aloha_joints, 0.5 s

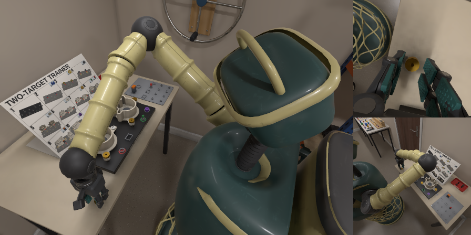R joints 121 4 74 120 -67 -65 4, 428 208 43, -1 0 -100, 97 22 -1, 36. Torso joints 421. Base. Camera 101 324 737, 31 -64 -70, -85 -51 9
[2.111, 0.069, 1.296, 2.094, -1.173, -1.127, 0.062, 0.32, 0.421, 0.000, 0.000, 0.000]

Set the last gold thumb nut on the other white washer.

[2.106, 0.064, 1.289, 2.096, -1.184, -1.119, 0.070, 0.32, 0.421, 0.000, 0.000, 0.000]
